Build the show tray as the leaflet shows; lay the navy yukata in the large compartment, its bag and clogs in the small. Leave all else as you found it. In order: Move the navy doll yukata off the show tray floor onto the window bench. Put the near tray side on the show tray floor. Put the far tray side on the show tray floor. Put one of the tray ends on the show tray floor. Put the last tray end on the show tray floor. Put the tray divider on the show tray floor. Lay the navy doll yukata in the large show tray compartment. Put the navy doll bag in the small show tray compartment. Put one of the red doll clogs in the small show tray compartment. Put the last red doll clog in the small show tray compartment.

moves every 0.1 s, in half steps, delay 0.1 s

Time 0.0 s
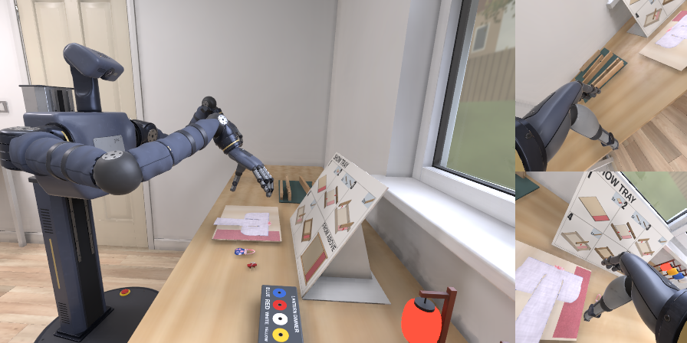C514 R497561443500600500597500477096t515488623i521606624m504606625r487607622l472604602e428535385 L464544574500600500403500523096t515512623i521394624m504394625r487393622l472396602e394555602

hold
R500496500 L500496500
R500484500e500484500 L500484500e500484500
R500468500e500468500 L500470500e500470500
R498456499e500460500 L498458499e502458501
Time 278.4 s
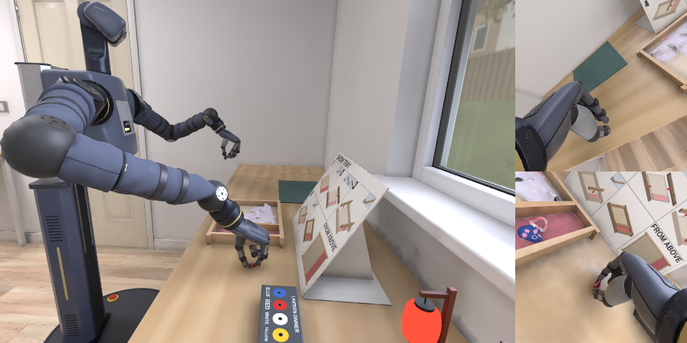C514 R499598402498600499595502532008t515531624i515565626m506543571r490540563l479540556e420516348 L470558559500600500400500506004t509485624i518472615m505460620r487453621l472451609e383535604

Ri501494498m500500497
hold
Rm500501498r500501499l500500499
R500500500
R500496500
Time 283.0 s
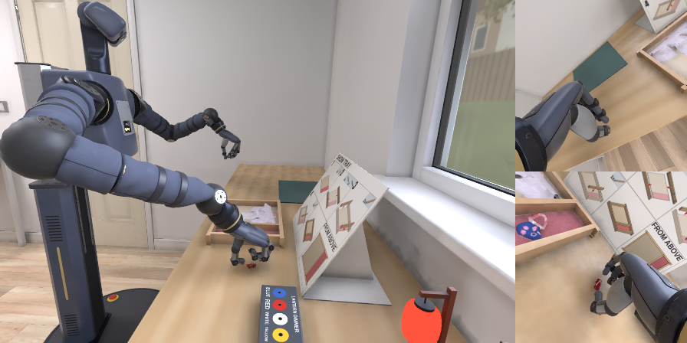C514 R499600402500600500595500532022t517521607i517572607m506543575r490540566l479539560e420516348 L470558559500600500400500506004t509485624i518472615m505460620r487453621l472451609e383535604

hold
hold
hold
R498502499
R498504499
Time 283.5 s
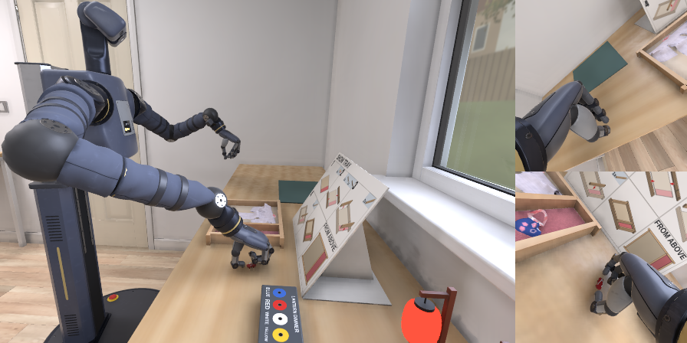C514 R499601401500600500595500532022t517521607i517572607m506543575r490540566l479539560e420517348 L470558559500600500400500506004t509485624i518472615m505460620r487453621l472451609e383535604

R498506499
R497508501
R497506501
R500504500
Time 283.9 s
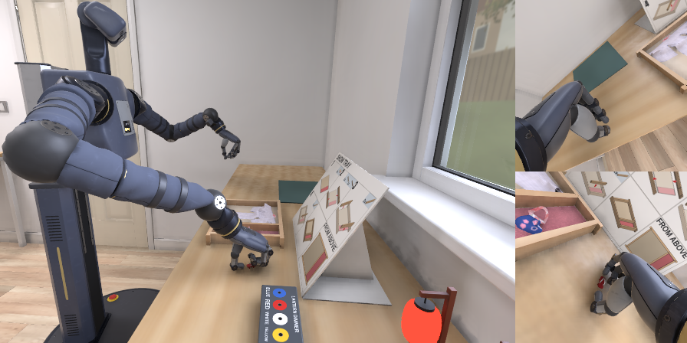C514 R499603401500600500595500532022t517521607i517572607m506543575r490540566l479539560e420517349 L470558559500600500400500506004t509485624i518472615m505460620r487453621l472451609e383535604

R500504500
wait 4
Rt500500499
R498502499
Ri499500501
hold
Rt500500501
R500504500
hold
Ri499501501
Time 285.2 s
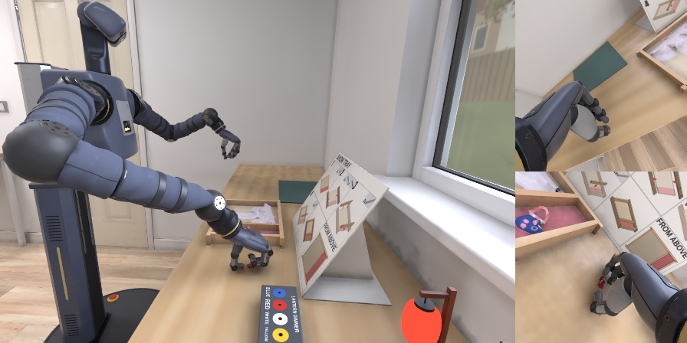C514 R499603401500600500595500532021t517521607i517572607m506543575r490540566l479539560e420518349 L470558559500600500400500506004t509485624i518472615m505460620r487453621l472451609e383535604

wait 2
Rt500505500i500496501
hold
R498502499i501495500
Rt501502500i501495500
Ri501495500
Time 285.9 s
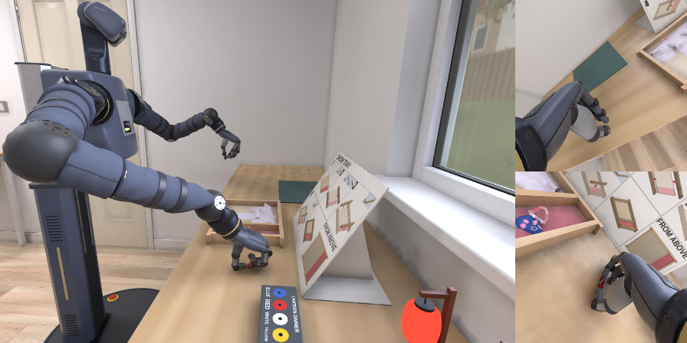C514 R499603401500600500595500532015t517526607i517568607m506543575r490540566l479539560e420518349 L470558559500600500400500506004t509485624i518472615m505460620r487453621l472451609e383535604

Rt500502500i500495501
R500502500t500503500i500498501
Rt500500499i500499499m500500499r500500499l500500499
Rt500502498i500497498m500500497r500500497l500500497
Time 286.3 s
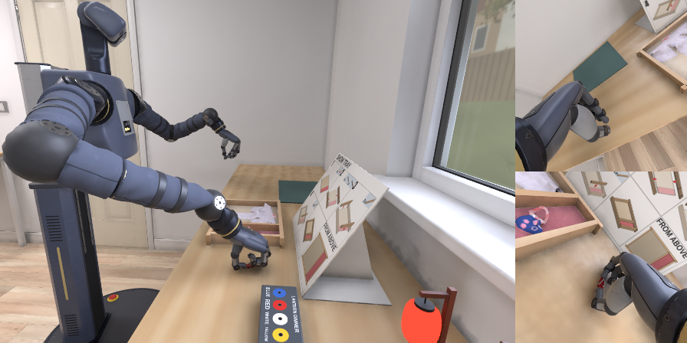C514 R499603401500600500595500532011t517527607i518564608m506543574r490540566l479539560e420518349 L470558559500600500400500506004t509485624i518472615m505460620r487453621l472451609e383535604

hold
Rt500504499i500496499m500500497r500500497l501500497
Rm500500497r500500497l501501498
Rm500500497l501501498
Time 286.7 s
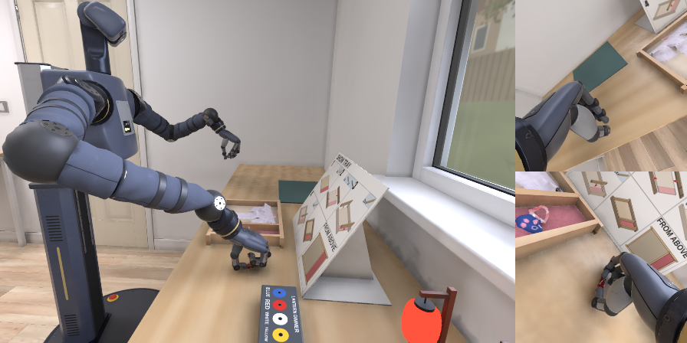C514 R499603401500600500595500532010t517528606i518564607m506543571r490540563l479539556e420518349 L470558559500600500400500506004t509485624i518472615m505460620r487453621l472451609e383535604

R500498500m500500497r500500497l500500498
R500496500
R501492498i501496499m500500497r500501497l500500498
R501486498
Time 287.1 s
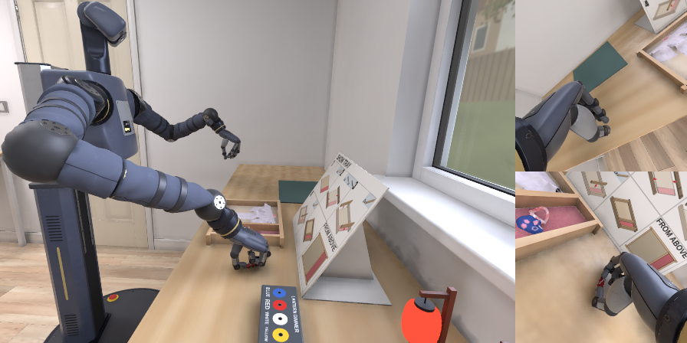C514 R498602401500600500595500532010t517529606i518564607m506543567r490540560l479540554e420517348 L470558559500600500400500506004t509485624i518472615m505460620r487453621l472451609e383535604

R500482500
R500480500m500501499r499501499l500501499
R500484500
R501490503
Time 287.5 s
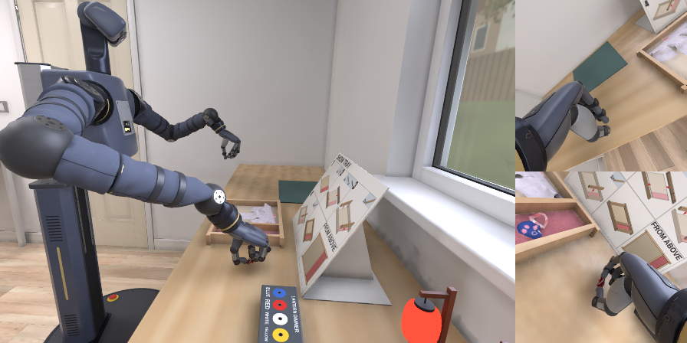C514 R498598401500600499595500532010t517529606i518564608m506544565r490542558l479541552e419516348 L470558559500600500400500506004t509485624i518472615m505460620r487453621l472451609e383535604

hold
R500500500
hold
hold
R500494500
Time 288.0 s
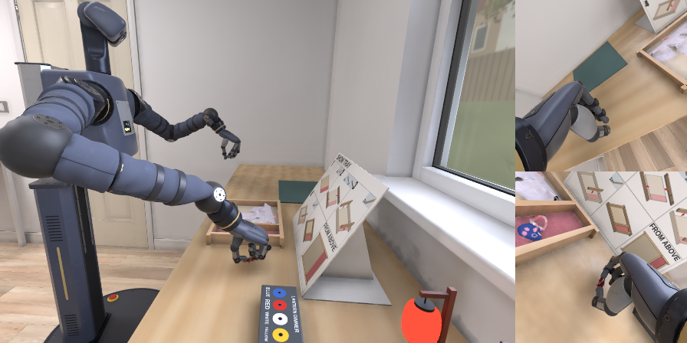C514 R499598401500600500595500532010t517529606i518564608m506544565r490542557l479541552e419515347 L470558559500600500400500506004t509485624i518472615m505460620r487453621l472451609e383535604

R500486500
R499474502
R499468504
R501468515500504500500
